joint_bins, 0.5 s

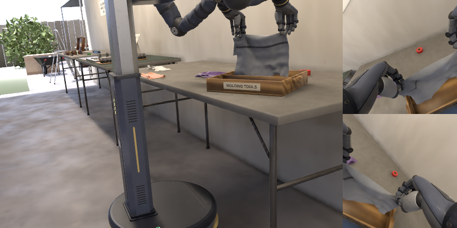R joints 25 46 -33 106 53 -57 5, 541 -206 1036, 5 11 -99, 86 51 10, 0, tips 16 44 121, 21 58 124, 4 58 124, -12 56 122, -27 57 109. L joints 27 -2 -64 104 -22 -115 83, 442 -37 1034, 13 -1 -99, -86 -51 -11, 0, tips 15 -43 122, 21 -56 126, 5 -55 124, -12 -51 122, -27 -52 109. Torso joints 882. Base. Camera -379 -1415 1086, 30 92 -25, 94 -33 -8

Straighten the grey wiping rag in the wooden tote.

115 134 130 131 127 139 126 0 128 128 128 128 128 128 128 128 128 128 128 128 128 128 128 121 129 122 122 125 136 137 0 128 128 128 128 128 128 128 128 128 128 128 128 128 128 128 127 128 128 128
